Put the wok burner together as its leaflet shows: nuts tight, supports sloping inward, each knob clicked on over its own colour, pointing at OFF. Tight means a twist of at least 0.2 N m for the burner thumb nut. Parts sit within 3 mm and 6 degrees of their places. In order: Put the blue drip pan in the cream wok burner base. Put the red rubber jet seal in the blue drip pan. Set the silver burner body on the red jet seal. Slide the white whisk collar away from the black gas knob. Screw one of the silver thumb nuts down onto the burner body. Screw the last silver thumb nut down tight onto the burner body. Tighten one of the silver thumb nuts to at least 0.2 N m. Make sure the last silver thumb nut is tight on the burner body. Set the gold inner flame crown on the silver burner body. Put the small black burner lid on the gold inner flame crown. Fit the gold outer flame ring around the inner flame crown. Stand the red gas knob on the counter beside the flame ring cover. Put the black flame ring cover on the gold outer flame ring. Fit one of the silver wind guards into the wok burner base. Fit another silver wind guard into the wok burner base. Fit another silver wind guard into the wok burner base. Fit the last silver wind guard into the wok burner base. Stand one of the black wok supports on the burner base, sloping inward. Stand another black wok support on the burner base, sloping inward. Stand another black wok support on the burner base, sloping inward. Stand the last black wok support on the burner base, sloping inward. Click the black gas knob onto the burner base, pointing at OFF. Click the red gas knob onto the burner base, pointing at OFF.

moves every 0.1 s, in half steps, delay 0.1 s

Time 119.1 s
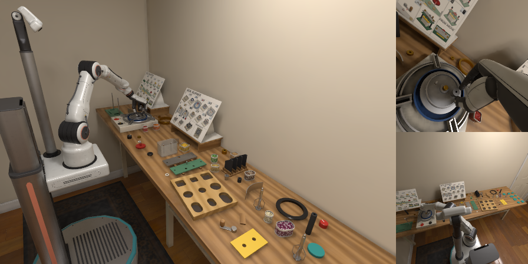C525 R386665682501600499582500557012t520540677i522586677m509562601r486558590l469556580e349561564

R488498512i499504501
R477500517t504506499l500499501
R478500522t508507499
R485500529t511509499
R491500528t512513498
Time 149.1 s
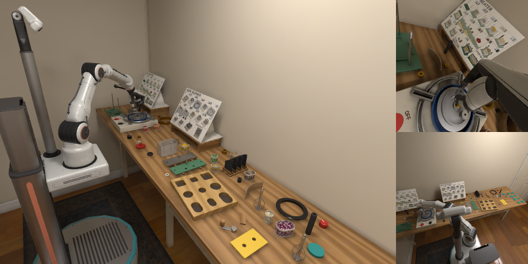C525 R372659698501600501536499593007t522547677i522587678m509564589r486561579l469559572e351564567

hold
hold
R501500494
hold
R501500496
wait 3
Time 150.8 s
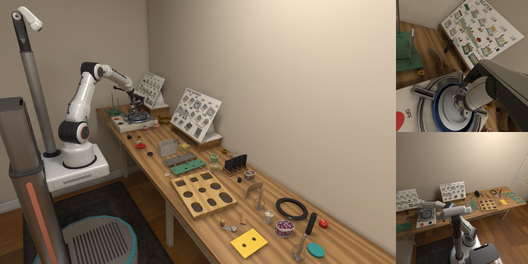C525 R372661697502600502536497593007t522547677i522587678m509564589r486561579l469559572e351563566

R499512496
R497510496
R498510498
R500512498
R501512496
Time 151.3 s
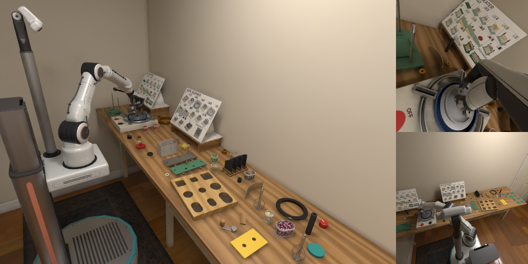C525 R371664697502600502536497593007t522547677i522587678m509564589r486561579l469559572e351564567

R499508496t501517495
R499504496
hold
hold
R499502496500514500500
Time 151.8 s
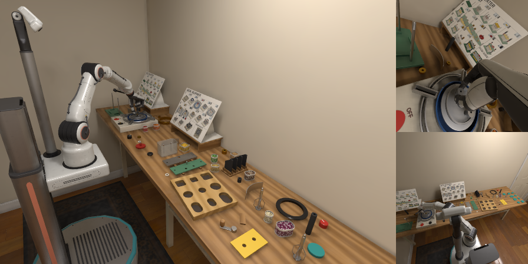C525 R372666697502600502536497593007t522547677i522587678m509564589r486561579l469559572e351564567

R497502496500528500500
R497502494500542498500
R497504494500550498500
R497504496500552498500
R497502496500550498500
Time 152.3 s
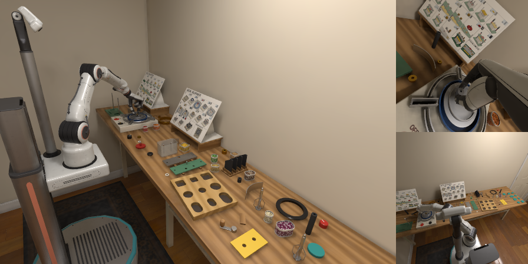C525 R371666697502600502565497576007t521548676i522588678m509564589r486561579l469559572e347566569

R499504496498540498500
R499504496498528498500
R499502496498514498500
hold
hold
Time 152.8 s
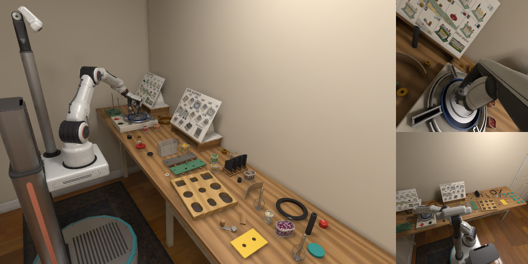C525 R371666697503600501582497556007t521547676i522587678m509564589r486561579l469559572e344570574

R502500498498500502500t500513496i502486496
R502500500499500504500t500504499i501495499
R502500500499500504500t500499500i500501500
R500500500i500502500
R492500510t500499500i499502500
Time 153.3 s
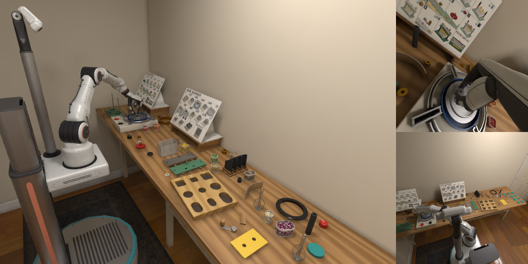C525 R371666697501600500583500556010t521545677i522588678m509564589r486561579l469559572e344571575

R481498520t500499500i499502500
R472500505
R470502483t501498500m500498504r500498503l501498503
R489500476m500499506r500499505l500498505
R512500479i500496499m500499505r500499504
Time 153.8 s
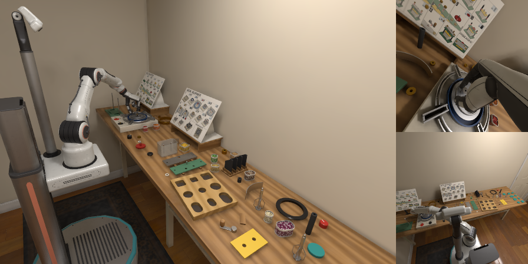C525 R366666698501600500582499557015t521543677i521597679m509562591r486560581l469558574e342572576

R522502476i501492498m500500503r500499503
R518502468i501490498m500500503r500499503l501500502
R508500466i501489498m500500503l501500502
R502500469i501488498m500500503r500499502l501500502
R512500490i501487498m500500503r500499502l500499502
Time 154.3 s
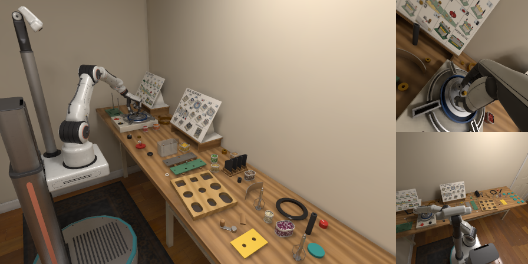C525 R370666692501600500582499557015t522543677i521595679m509562597r486559587l469557578e344568572

R529500513i501489498
R537500526i501493498
R535500526i500500499l501500500
R510500519i499506501m499500503r500500503l501500502
R486500513
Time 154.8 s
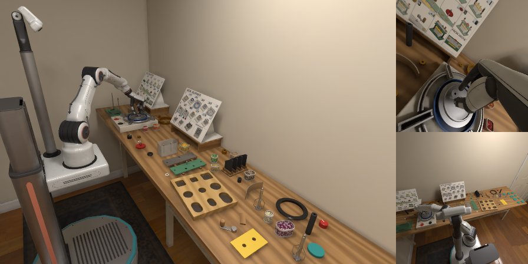C525 R377666696500600499582500557013t519538677i523584676m509562600r486558589l469556580e347571575

R477500517t504505499i499505501
R480500522t507506499
R487502527t509509499
R493500526t510513498
R487500506t508515497
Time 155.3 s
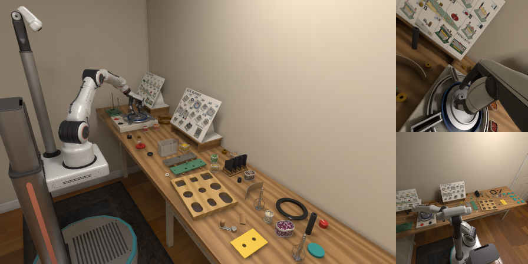C525 R373666702500600499582500557020t521535678i522589678m509562602r486558591l470556582e345575578

R472500483t503513497
R462498470t500507499
R464498472t497497501m500500501l500500501
R487500476t496494502m500500502r500499502l500499502
R512502479t496494501
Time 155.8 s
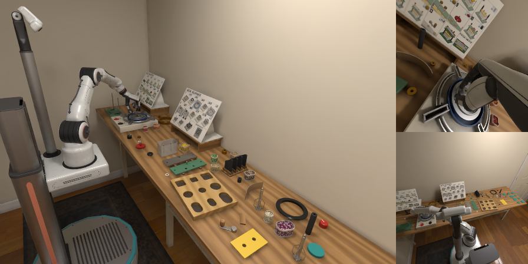C525 R366666698501600501582499557010t524547676i522594679m509562603r486558591l470556583e342572576

R522504476i500495499
R522504467i499494499
R513504461i499490498
R504502467i500489498
R514502489i501489498
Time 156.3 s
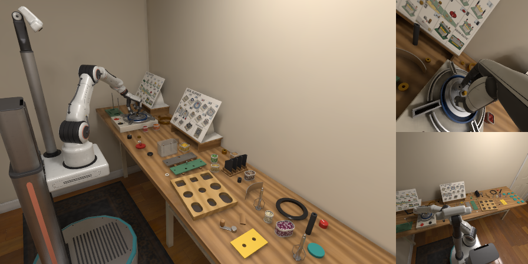C525 R370666692501600500582499557014t521543676i521595679m509562604r486557593l469555584e344568572

R529502515i501490498
R537504526
R535502524i499501500
R511500516i499505501m500500501
R488498512t502502500
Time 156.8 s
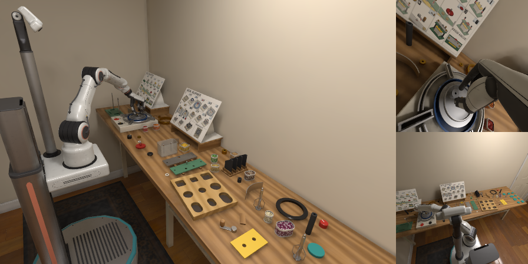C525 R377667696500600499582500557014t519539677i522586677m509562604r486557593l469555584e347571575

R479498516t504505500
R480500524t507505500
R487500529t510508499
R493498528t511512498
R484500511t509516497
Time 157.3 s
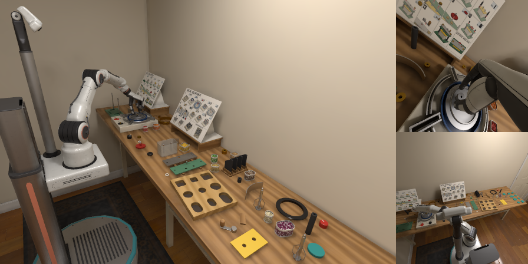C525 R373666702500600499582500557022t519533678i522589678m509562605r486557593l469555584e345575578

R471500487t509518497
R461500475t511517497
R462500472t511511498i500501500
R485502476t498497501
R510502480t494492502
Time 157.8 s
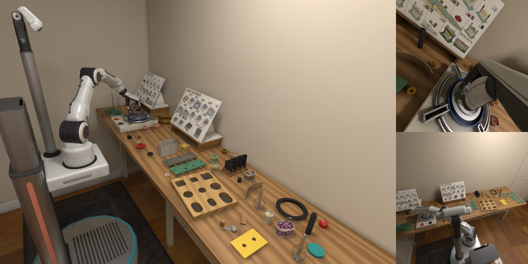C525 R366666698501600500582499557005t528552675i522594679m509562605r486557593l469555584e342572576

R522502476i499495499
R522502467t497496501i499494499
R511504463t499498500i500491498
R504504467i501489498
R514502487i501489498
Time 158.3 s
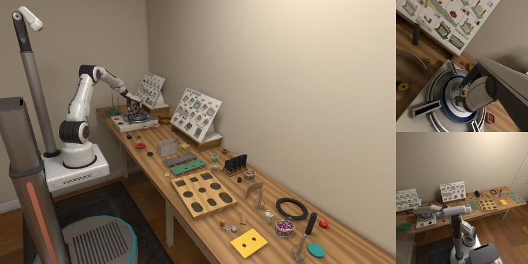C525 R370666693501600500582499557015t522543677i521596679m509562605r486557593l469555584e344568572

R528502509i501490498
R539500521
R537500522i500501500
R512498518i499505501
R486500515
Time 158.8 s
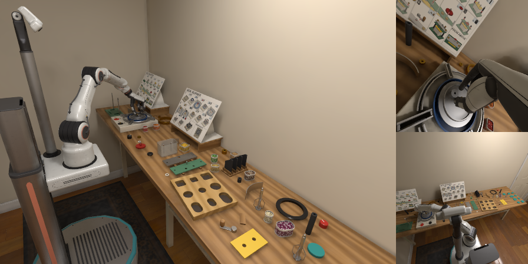C525 R378667696500600499583500556013t520539677i522586677m509562605r486557593l469555584e347570574

R479500516t503504500
R480500522t506505500
R485500527t509507499
R489500527t511511498
R482502512t511515498i499504501
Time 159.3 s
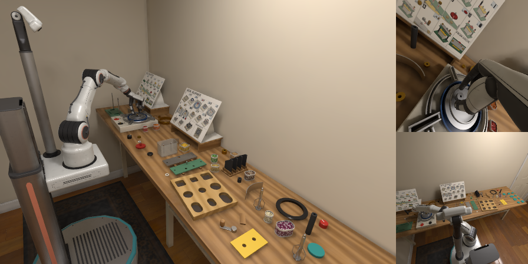C525 R373666701500600499582500557022t517532678i522588678m509562605r486557593l469555584e346575578

R471500487t509516497
R461500475t508511498i500499500
R460502473t505505499i501494499m500500498r499500499l501501499
R485502476t497496501i500499500m500500501r499500501l501500501
R512504479t497495501m500500501r500500501
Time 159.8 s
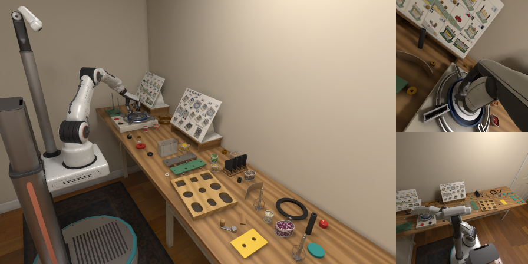C525 R366666698501600501582499557009t524547675i522592679m509562604r486557593l470556584e342572576

R523504471l500500501
R522504463i499496499
R511504461i499491498
R502502467i500490497
R512502490i501489497
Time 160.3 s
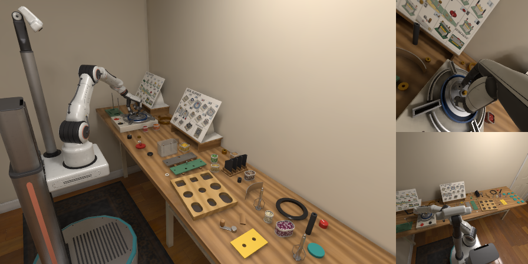C525 R370666692501600500582499557015t522542676i521596679m509562606r486557594l470555585e344568572

R529502513i501490498
R537502524
R535500522i499501500
R511500516i499504501
R490500512t500502500i499505501
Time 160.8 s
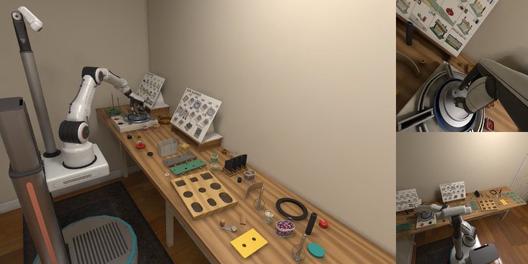C525 R377667696500600499583500556014t520539677i522586677m509562606r486557594l470555585e347571575

R485500507t502504500
Rt506505500
Rt508506500
Rt508507499
R496500503t509508499
R490500512t510508499
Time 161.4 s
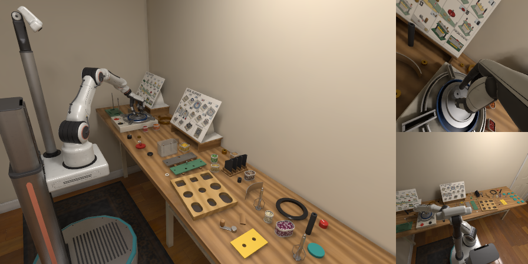C525 R376667697500600499582500557016t516539677i522590678m509562606r486557594l470555585e346572576

R486500521t511509499
R489500528t512511498
R495500529t511515497
R484502511t505517497i499506502
R471502487t510520496
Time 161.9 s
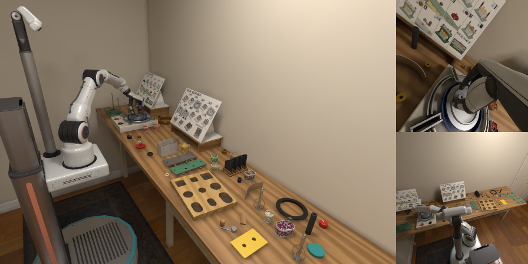C525 R373667702501600499582500557021t519533678i522588677m509562606r486557594l470555585e345576579

R461502475t512519496
R460504473
R483504477t498497501
R510504478t493490502i500497499
R522504474t493490502i500494498
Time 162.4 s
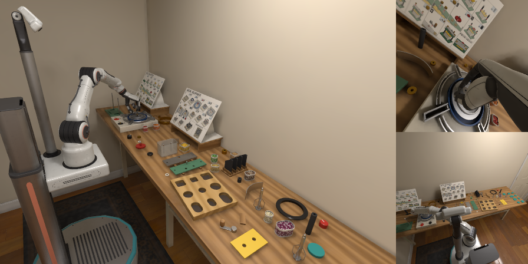C525 R366666698501600501582498557005t529553674i521596679m509562606r486557594l470555585e342571575

R520504468i500492498
R510504464i500489498
R502502467i500489498
R512502488i501488498
R527502511i501490498
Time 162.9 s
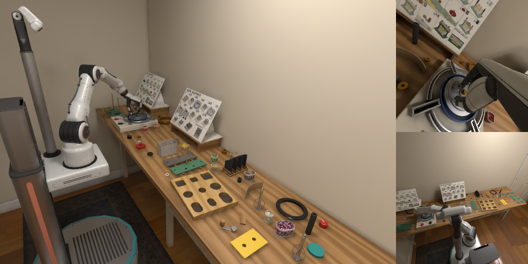C525 R371666692501600500583499556014t522543676i521594679m509562606r486557594l470555585e344567571

R537502524
R535500522i499501500
R511500516i499505501
R486500513i499505501
R477500517i499504501
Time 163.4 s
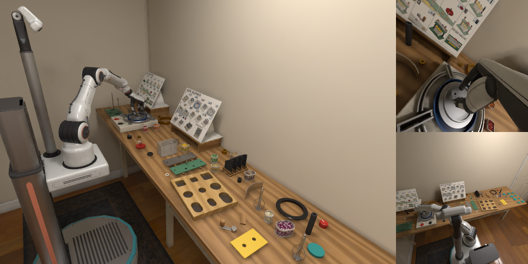C525 R377667696500600499582500557014t519539677i522586677m509562606r486557594l470555585e347571575

R478500524t506504500
R485500529t509507500
R491500528t511511499
R482504512t509515498i499506501
R471504487t509516497
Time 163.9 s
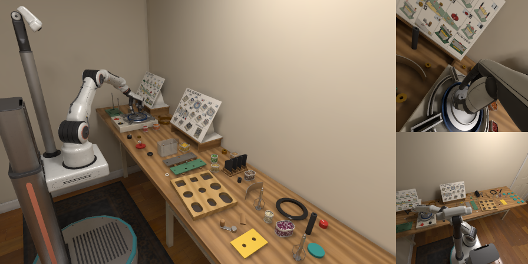C525 R373666702501600499582500557021t518533678i522589678m509562606r486557594l470555585e345576579

R461502475t511515497i500501500
R460504473t511510498i500498500
R483504475t500498501i500498500
R512506477t495493502
R524506473i500495499
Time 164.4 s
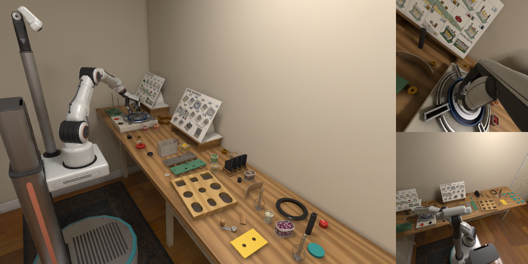C525 R366666698501600501582499557007t527550675i522594679m509562606r486557594l470555585e342571576

R522506465t497496500i499494498
R511506461i500491498
R502504465t499499500i500489498
R512504488i501489498
R527502511i501490498
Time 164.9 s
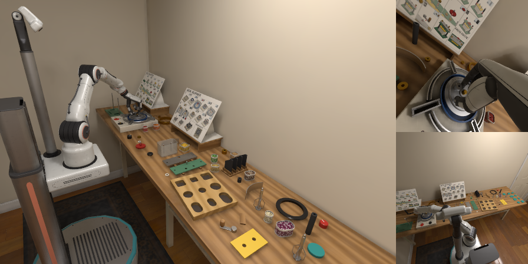C525 R371667692501600500582499557014t522543676i521594679m509562606r486557594l470555585e344567571

R537504524
R535502522i499501500
R511502516i499505501
R488500512i499505501
R479500516t503505499
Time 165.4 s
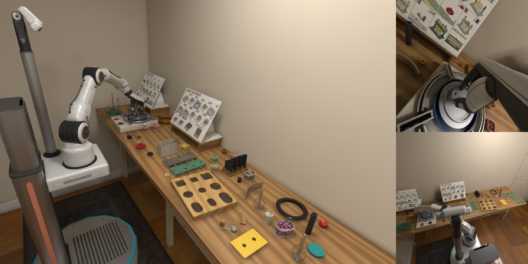C525 R377667697500600499582500557015t518539677i522587677m509562606r486557594l470555585e347572575

R478500522t507505499i500502500
R485500527t510508499
R489500530t511511499i499504501
R483502515t510515498i499507502
R469504498t506517497i498511503
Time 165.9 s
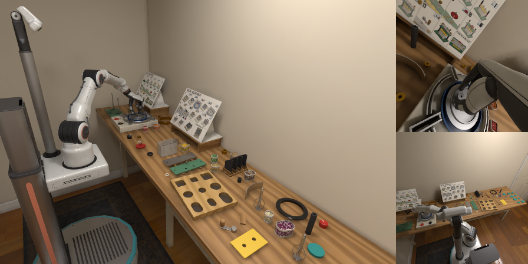C525 R373667701501600498583500556018t521533678i523582676m509562606r486557594l470555585e345576579

R459508487t505515497i498510502
R460508481t505510498i499506501
R479510484t499499500
R507510482t495493501i500498500
R518508476t495492502i500495500
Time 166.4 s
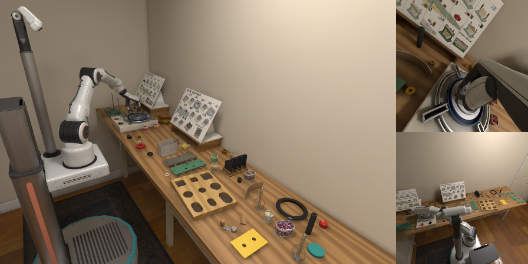C525 R367667698501600500583499556008t526550675i520598679m509562606r486557594l470555585e342572576

R517506468i500494499
R510508464t497495501i501492498
R506510466t496496501i501490498
R516504487t499499500i501490498
R528500511i501491498
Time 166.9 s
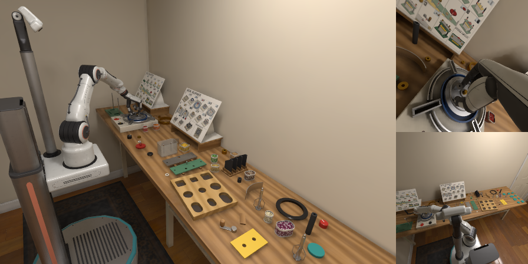C525 R371667692501600500583500556016t521542677i521595679m509562606r486557594l470555585e344568572

R537500524i500494499
R535502524i500501500
R509500517i500504501
R486500513i499504501
R477500517t504506499
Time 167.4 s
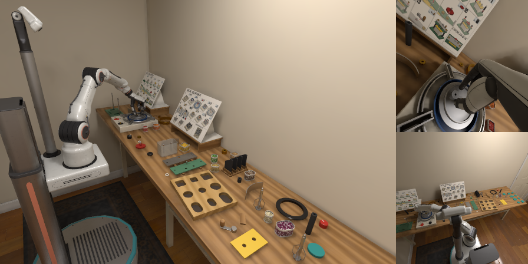C525 R377667697500600499582500557016t517538677i522589678m509562606r486557594l470555585e347572576

R480500522t507506499
R485500529t511508499
R488500533t513512499i500503500
R477502519t513514498i499507501
R470510493t509518497
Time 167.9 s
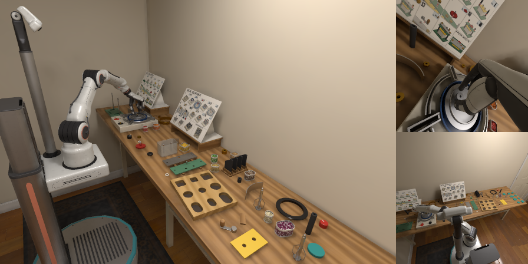C525 R373666701500600499583500556020t519532678i522585677m509562606r486557594l470556585e345576579

R466510470t502508498i500501500
R467506463t499499501
R486506470t495495501i500495499
R510508478t495494501i500495499
R520508474i500493499
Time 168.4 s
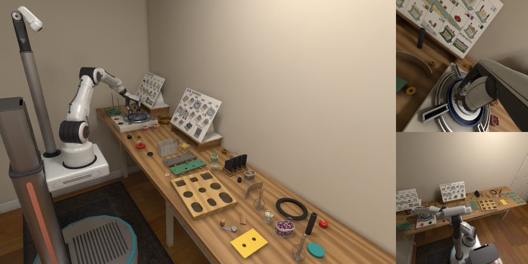C525 R367666698501600501582498557011t525547676i522595678m509562606r486557594l470556585e342571575

R518506466i499492499
R511506459t498498501i499491499
R503506463i500489498
R510500490i501490498
R524502510t500501500
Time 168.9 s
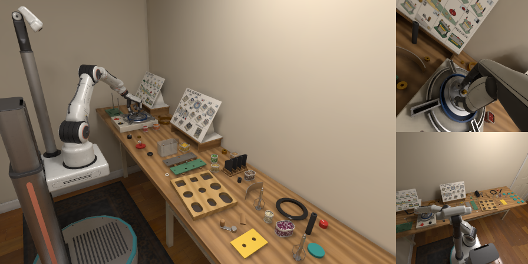C525 R371667692500600500582499557014t521542677i521593679m509562606r486557594l470556585e344567571

R512502522i500493498
R491498526i499500500
R483478515i499505501
R492462501i499504501
R499468496i499503500
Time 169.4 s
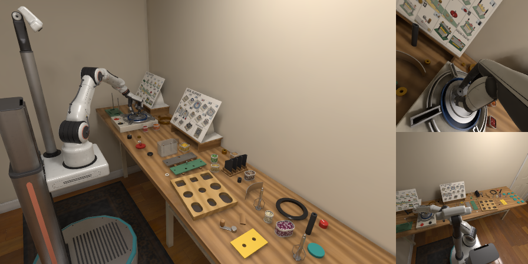C525 R372666697500600499583500556011t521543677i522588678m509562606r486557594l470556585e345571575

Ri500502500
hold
hold
hold
Rt500494501i500509502m499500504
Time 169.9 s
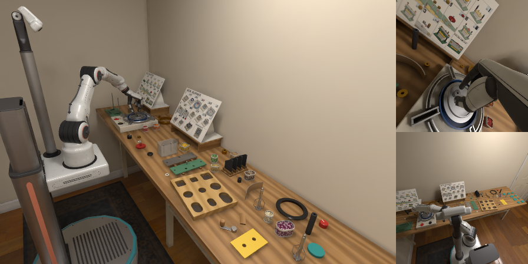C525 R372662697501600500583500556012t521543677i522590678m509562606r486557594l470556585e345570574

Rt500476503i500525503m498502526
Rt500462502i503537502m497530558
Rt500452497i509543498m498577562
Ri507525498m501572538
Rt500482496i508516497m503543509
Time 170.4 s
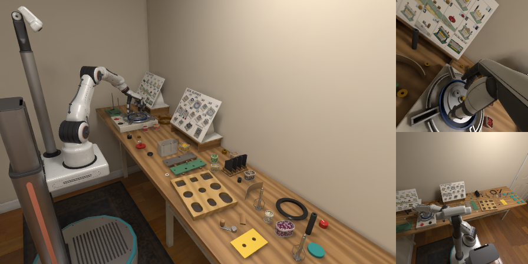C525 R372662697501600500583500556111t521495678i528638680m506617676r486557594l470556585e345570574

Ri504507498m503520500
hold
hold
R500500498500490500500t500509501i500495500m500492499
R500500498500480500500t500515502i500488501m500488500
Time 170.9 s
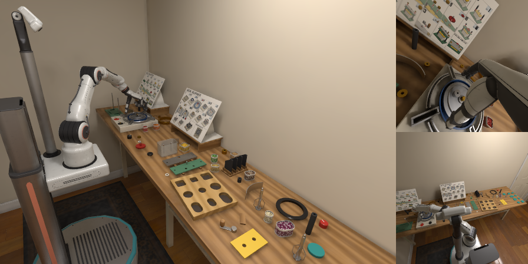C525 R372662697501600500582500557136t521485675i533648677m509649678r486557594l470556585e345570574

R499498496500472500500t500515501i500490500m500488500
R499498496502466500500t500511500i501495498m500489500
R500498498502462502500t500510500i501493499m500488500
R500500498500462502500t500511500i500489500m500488500
R502500498500462502500t500511500i500488500m500488500
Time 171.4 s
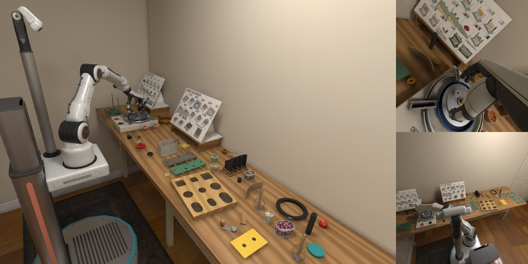C525 R372662697501600500561500579100t521507677i534630678m509627678r486557594l470556585e347566570

R499500496502462502500t500509500i500488500m500488500
R501498496502464502500t500508500i500488500m500488500
R499498496502464502500t500509500i500488500m500488500
R500500498500462502500t500509500i500488500m500488500
R500500498500464502500t500509500i500488500m500488500
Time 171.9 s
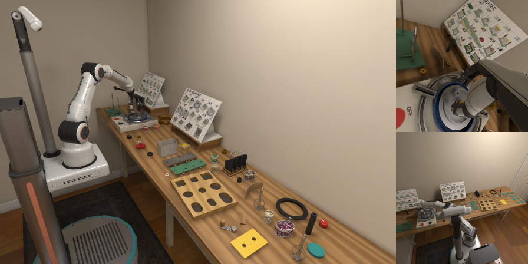C525 R372662697501600500529500596065t521523677i534610678m509607678r486557594l470556585e351564567

R502500498500466502500t500509500i500488500m500495500
R499502496500468502500t500510500i500495500m500495500
R499510496502478502500t500504500i500496500
R499518496503488504500t500505500m500497500
R497524496t500504499i500496499m500498499r500500499l500500499
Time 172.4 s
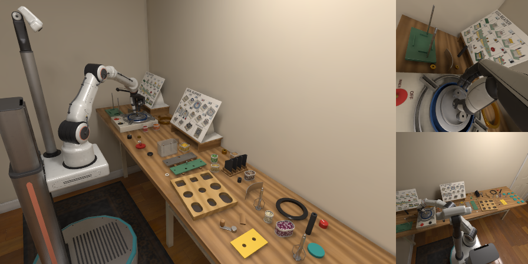C525 R372663697501600500503500600041t521535677i534597678m509597678r486557594l470556585e355565568

R499524496500498502500t500502500i500499500m500499500r499500500l501500500
R499516496
hold
Rm500501500
Rr501500500
Rt500503500i500497500m500498500
Rt500506500i500495500m500496501
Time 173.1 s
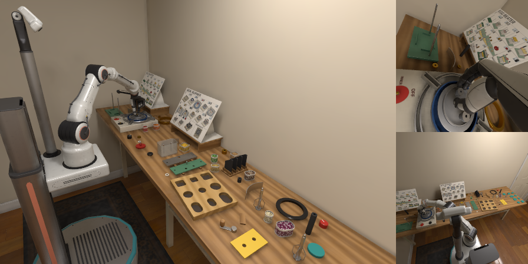C525 R371667697500600500501500600037t521537677i534595678m509595678r486557594l470556585e356566569

Ri500494500m500495500
R500504498t500507500i500494500m500495500
Rt500506500i500494500m500494500
Rt500506500i500499500m500495500
Rt500502499m500494500
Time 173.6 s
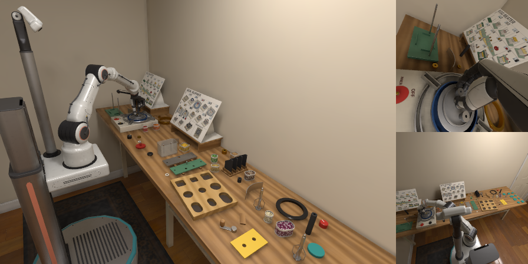C525 R371666697500600500501500600024t521543678i534588679m509587678r486557594l470556585e356567569

Rm500494500
Rt501511497i499494498m500497498r500500499l500500499
Ri499494499r499501497l500500498
Ri499494499m499498498l500500497
Rt500509498r500501497l500501497
Rt500510498i499493498m500497499r500500497
